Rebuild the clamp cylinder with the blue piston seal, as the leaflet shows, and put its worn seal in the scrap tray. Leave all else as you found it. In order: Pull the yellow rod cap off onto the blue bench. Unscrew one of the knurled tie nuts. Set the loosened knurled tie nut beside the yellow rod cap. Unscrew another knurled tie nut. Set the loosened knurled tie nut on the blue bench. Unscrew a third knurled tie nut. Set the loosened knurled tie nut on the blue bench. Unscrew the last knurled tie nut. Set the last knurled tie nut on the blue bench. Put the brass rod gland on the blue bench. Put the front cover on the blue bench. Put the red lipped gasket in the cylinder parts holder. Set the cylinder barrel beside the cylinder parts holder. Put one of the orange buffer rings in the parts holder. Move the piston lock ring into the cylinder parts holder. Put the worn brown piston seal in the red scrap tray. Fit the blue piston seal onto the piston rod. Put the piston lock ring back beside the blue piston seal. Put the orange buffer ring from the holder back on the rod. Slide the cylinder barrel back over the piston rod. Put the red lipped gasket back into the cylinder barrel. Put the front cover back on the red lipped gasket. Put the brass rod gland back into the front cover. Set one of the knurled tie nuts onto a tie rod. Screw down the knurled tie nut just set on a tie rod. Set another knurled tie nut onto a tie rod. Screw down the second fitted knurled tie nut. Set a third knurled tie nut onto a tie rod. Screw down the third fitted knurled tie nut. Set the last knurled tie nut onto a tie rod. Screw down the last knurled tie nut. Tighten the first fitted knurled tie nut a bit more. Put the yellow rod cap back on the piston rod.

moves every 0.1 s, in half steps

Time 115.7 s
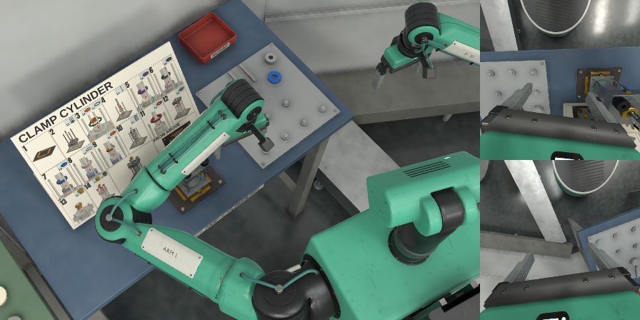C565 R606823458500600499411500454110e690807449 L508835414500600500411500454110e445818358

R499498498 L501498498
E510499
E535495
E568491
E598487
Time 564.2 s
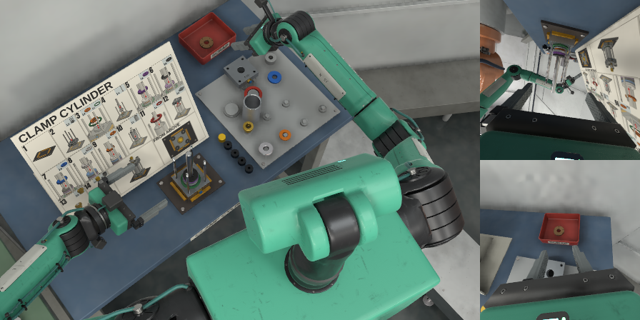C565 R510836495440570538554500584051e601814405 L456827385573521565433501574109e380776273

R565494463503496505500e567510466
R565498465503496505500
R565502465504496508500
R563510462505496510500
R552526465507494511500
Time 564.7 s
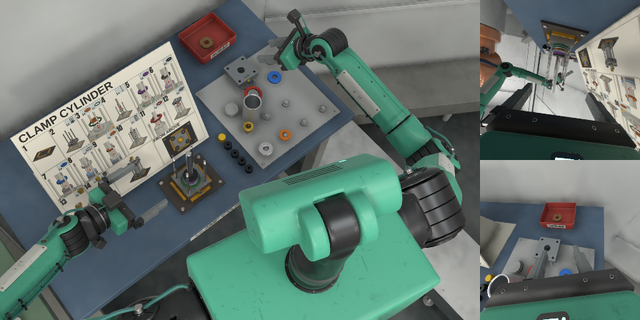C565 R527837486434565539551500586051e620816395 L456827385573521565433501574109e380776273

R538542469507494511500
R525548477507494511500
R519548481505496510500
R513536486504498508500
R510522489503498505500
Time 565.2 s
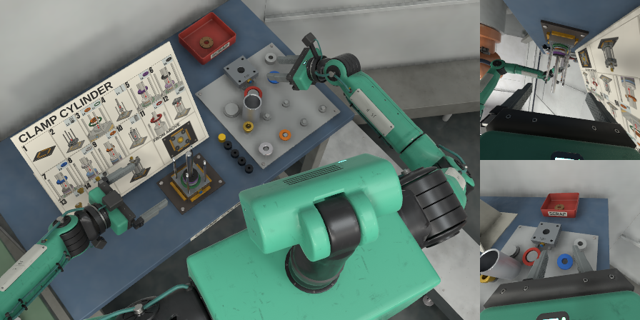C565 R532849481428557539547500588051e628819385 L456827385573521565433501574109e380776273

R506508494
hold
hold
R501498498
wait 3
R499500497
hold
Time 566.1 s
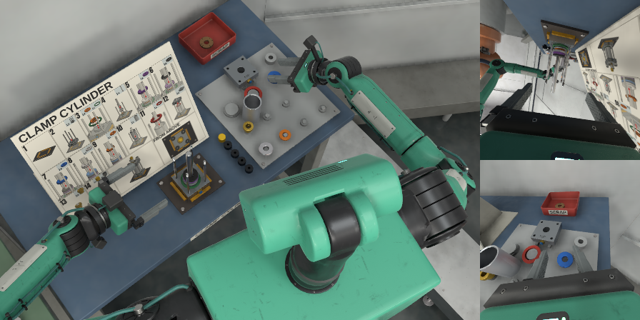C565 R532850480427557539547500588051e628819384 L456827385573521565433501574109e380776273

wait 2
R502500501
R502504501
R501506503
R499508504
R498510506
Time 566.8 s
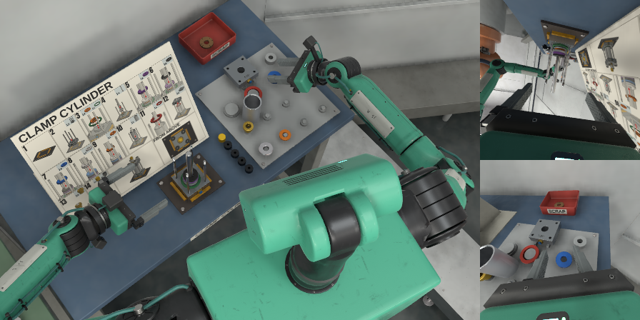C565 R532851481427557539547500588051e627819384 L456827385573521565433501574109e380776273

R498512506
R501514504
R501514503
R502514501
R501514498
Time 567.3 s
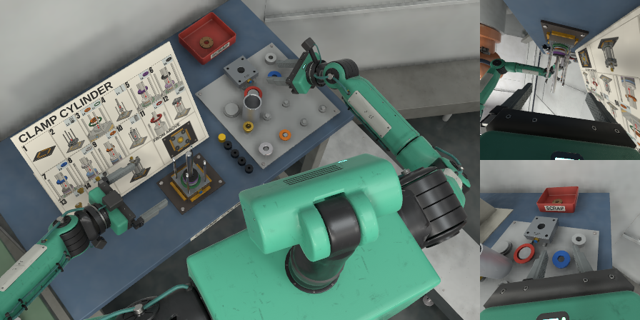C565 R532855482427557539547500588051e625820384 L456827385573521565433501574109e380776273

R501510498
R503504499
R503500499
hold
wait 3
R501500496
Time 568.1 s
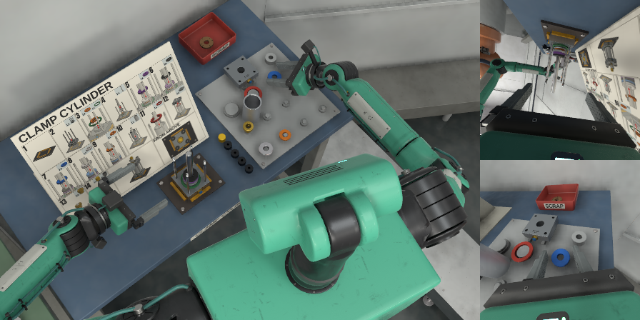C565 R532857482427557539547500588051e625820384 L456827385573521565433501574109e380776273

hold
R501500498
R501500498
R499502496
R501504496
R501504496
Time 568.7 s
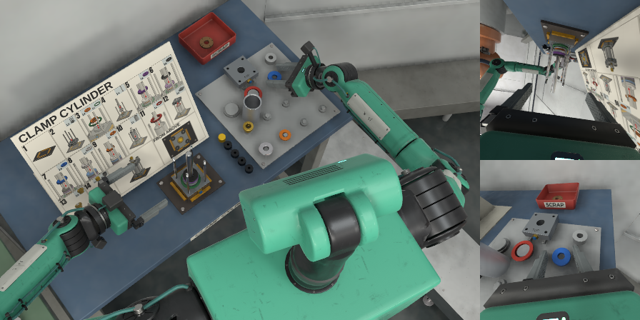C565 R532858482427557539547500588051e625821384 L456827385573521565433501574109e380776273

R503504499
R501502498
hold
hold
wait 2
R501500498500498500496
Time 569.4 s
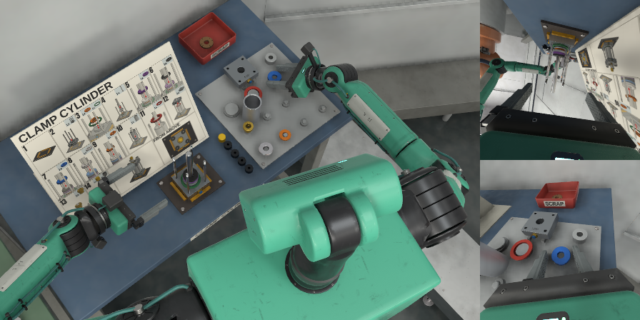C565 R532859482427557539547500588051e625821383 L456827385573521565433501574109e380776273

hold
R501500498500500500500
R501500498500500500496
hold
R500500500500500500496
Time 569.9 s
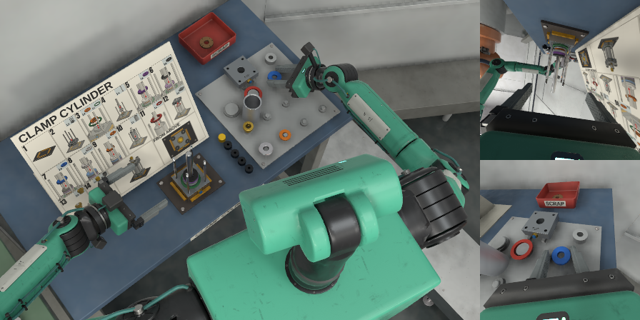C565 R532859482427557538546500589039e625821384 L456827385573521565433501574109e380776273

hold
R500500500500500500496
hold
R501500498500500500496
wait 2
R501488498500500500505
R503474499e499500502
R502456501
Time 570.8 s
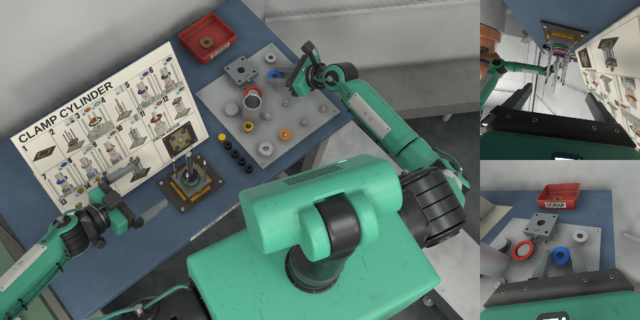C565 R532857482427557538546500589038e625821384 L456827385573521565433501574109e380776273

R500442500
R501428498
R499424491
R496424482
R493426472500498500500
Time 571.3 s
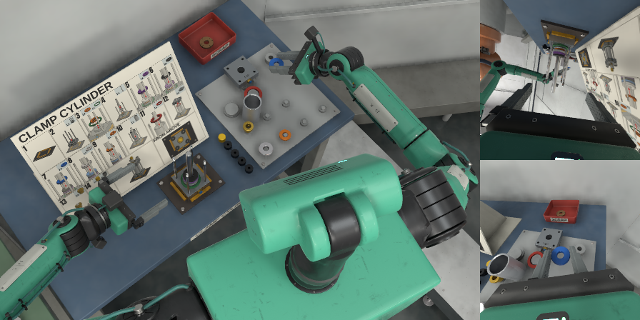C565 R532839480427557538547500588038e630817386 L456827385573521565433501574109e380776273

R488434462500494500500
R483442452500492500500
R478452442500490500500
R476456435499490502500e505502491
R473458430499490502500
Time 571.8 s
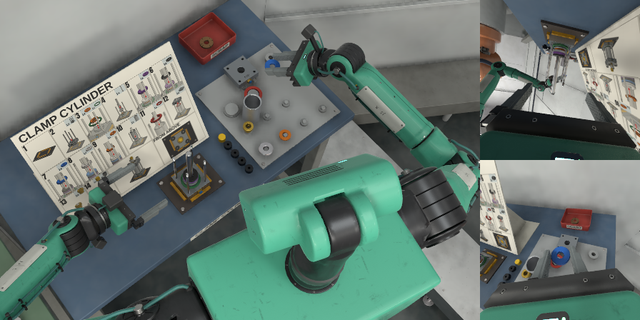C565 R527825467425557534541500591038e634815385 L456827385573521565433501574109e380776273

R473458430500490500500
R473458432500490500500
R470462433500490500500
R466466432500490500500
R463468428500490500500
